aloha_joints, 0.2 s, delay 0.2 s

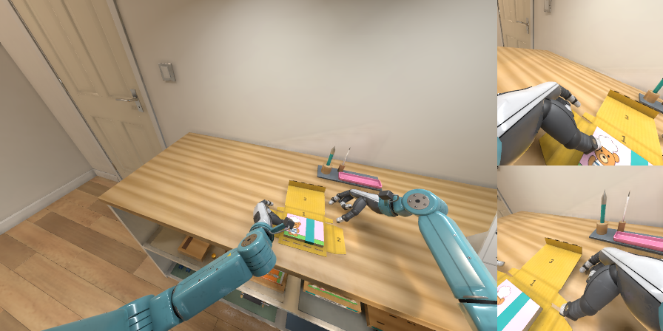R joints 41 28 -16 78 66 -71 20, 580 -203 22, -19 67 -72, 98 8 -18, 49, tips 15 3 124, 15 91 125, 6 44 74. L joints 24 6 -50 106 -31 -70 120, 526 -9 25, 58 -58 -56, -70 -71 1, 50, tips 17 -3 125, 15 -91 125, 6 -44 74. Torso joints 288. Base. Head 12 38. Camera 159 18 506, 77 16 -62, 21 -98 0
[0.413, 0.107, -0.870, 1.853, -0.548, -1.215, 2.092, 0.52, 0.017, -0.003, 0.125, 0.015, -0.091, 0.125, 0.006, -0.044, 0.074, 0.709, 0.492, -0.273, 1.366, 1.153, -1.233, 0.356, 0.51, 0.015, 0.003, 0.124, 0.015, 0.091, 0.125, 0.006, 0.044, 0.074, 0.288, 0.000, 0.000, 0.000, 0.211, 0.664]

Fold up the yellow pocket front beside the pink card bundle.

[0.415, 0.108, -0.874, 1.835, -0.557, -1.211, 2.091, 0.49, 0.009, -0.005, 0.124, 0.015, -0.091, 0.125, 0.006, -0.044, 0.074, 0.807, 0.443, -0.300, 1.212, 1.144, -1.222, 0.297, 0.51, 0.016, 0.003, 0.124, 0.015, 0.091, 0.126, 0.006, 0.043, 0.074, 0.288, 0.000, 0.000, 0.000, 0.208, 0.665]
